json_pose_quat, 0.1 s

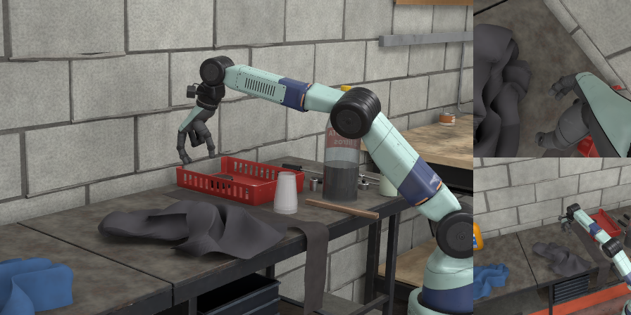R 648 -251 1100, -26 16 -95, 79 -54 -30, 66, tips 15 7 125, 24 87 126, 6 87 125, -10 41 66, -21 39 60. Camera 687 1647 1524, -7 -97 -22, -100 7 2
{"arm": {"position": [0.648, -0.251, 1.100], "rotation": [0.132, -0.874, -0.461, 0.077], "gripper": 0.066, "thumb": [0.015, 0.007, 0.125], "index": [0.024, 0.087, 0.126], "middle": [0.006, 0.087, 0.125], "ring": [-0.010, 0.041, 0.066], "little": [-0.021, 0.039, 0.060]}}

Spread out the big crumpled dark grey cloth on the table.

{"arm": {"position": [0.676, -0.180, 1.091], "rotation": [0.164, -0.856, -0.482, 0.095], "thumb": [0.015, 0.006, 0.125], "middle": [0.006, 0.088, 0.125]}}
